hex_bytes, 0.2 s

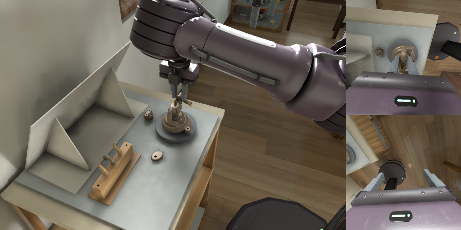R 304 445 934, 0 100 0, 67 0 75, 110. L 15 592 699, 1 100 4, 91 0 -40, 22. Base. Camera 731, -1 70 72, 100 1 0

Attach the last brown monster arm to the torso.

8008008008008008000007F37FD820800800800E0E800800800
